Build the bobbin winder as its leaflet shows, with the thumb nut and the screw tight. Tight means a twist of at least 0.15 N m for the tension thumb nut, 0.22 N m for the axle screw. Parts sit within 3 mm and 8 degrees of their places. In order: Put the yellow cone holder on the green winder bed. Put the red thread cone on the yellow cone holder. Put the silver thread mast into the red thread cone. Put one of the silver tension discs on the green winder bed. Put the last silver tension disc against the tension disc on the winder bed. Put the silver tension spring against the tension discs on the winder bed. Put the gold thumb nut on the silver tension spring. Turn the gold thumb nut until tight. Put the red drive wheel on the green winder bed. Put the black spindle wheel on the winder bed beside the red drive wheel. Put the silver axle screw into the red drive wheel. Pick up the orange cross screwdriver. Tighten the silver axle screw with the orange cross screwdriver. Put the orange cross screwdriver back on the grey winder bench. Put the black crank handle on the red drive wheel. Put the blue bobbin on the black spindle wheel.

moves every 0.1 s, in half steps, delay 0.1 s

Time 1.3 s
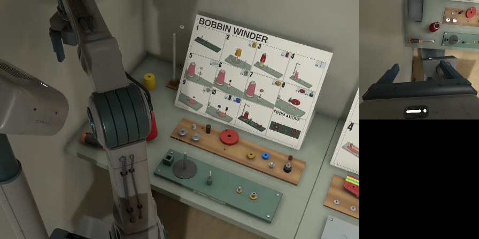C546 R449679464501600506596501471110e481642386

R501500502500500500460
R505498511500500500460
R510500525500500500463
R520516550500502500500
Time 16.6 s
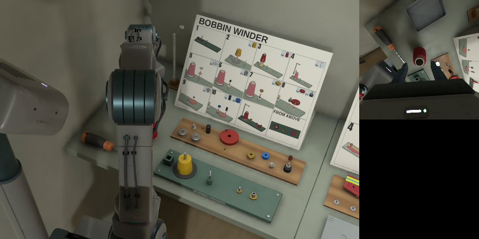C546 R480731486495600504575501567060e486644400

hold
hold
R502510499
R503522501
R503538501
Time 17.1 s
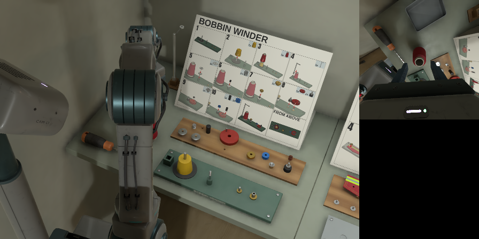C546 R481733486495600504575501567060e486644401

R502546499
R501542497
R501532497
R502518499
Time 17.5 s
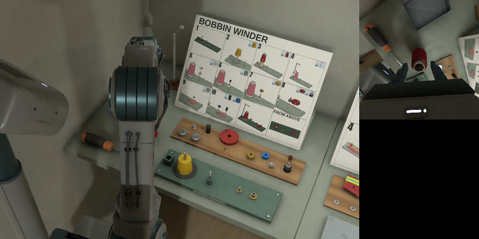C546 R481741485495600504575501567060e487645404

R502508499
R500502500
hold
hold
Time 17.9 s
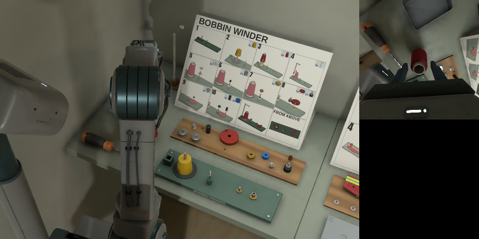C546 R481743485495600504575501567060e487645404

hold
R500500500500500500476
hold
hold
hold
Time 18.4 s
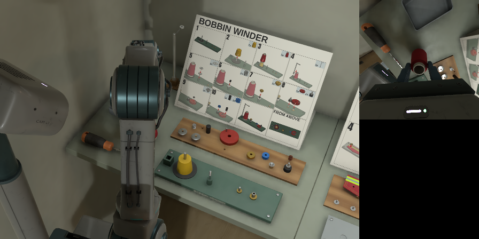C546 R481743485495600504575501567045e487645404

R500492500
R502482499
R502466499
R503454498
R511440488
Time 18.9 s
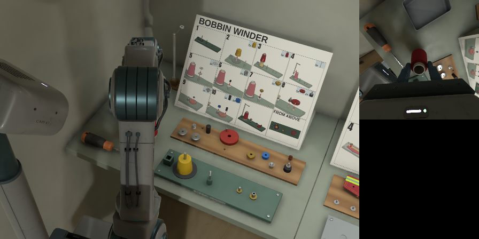C546 R481738485495600504574501567045e486644401

R522430472499502498500
R539428451500504500500
R557436431500504500500
R573448418
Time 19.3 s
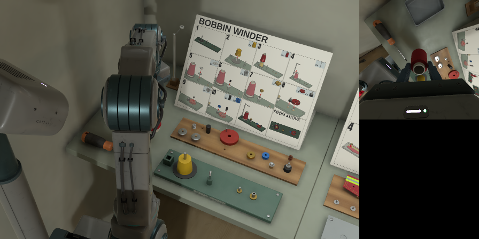C546 R487724478495600504576501565045e483642388

R581460413499504498500
R579476414
R570490418
R554512434500502500500
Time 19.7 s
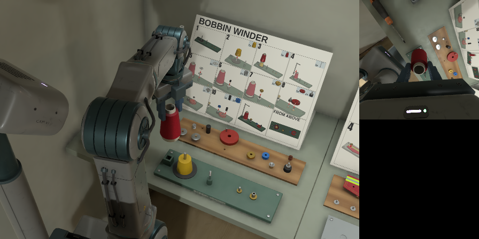C546 R503717461495600504577501564045e479642373

R536534453
R521542474
R511534488
R504520495
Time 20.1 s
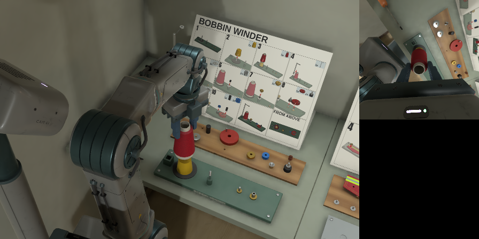C546 R509722453495600505577501563045e477643370

R500508500
hold
hold
R500500500
